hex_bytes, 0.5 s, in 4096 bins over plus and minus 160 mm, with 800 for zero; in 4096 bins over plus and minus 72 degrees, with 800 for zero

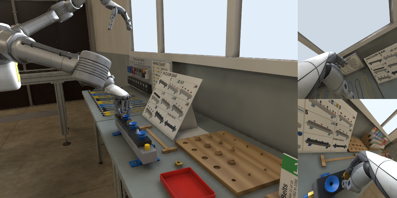R -136 323 1019, 0 100 -1, 88 0 -48, 12, tips 15 30 134, 17 69 136, 7 48 68, -11 46 60. L -159 -91 1338, 0 100 0, -84 0 -54, 104, tips 9 10 133, 25 -112 135, 6 -113 135, -11 -113 131. Camera 415, -1 24 97, 100 5 0

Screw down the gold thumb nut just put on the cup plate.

7FB7FD7FD7FF80080CDBA80177481B7E88BC8238008008008008008008008047FE800800800000800800800800800800800800800800800800
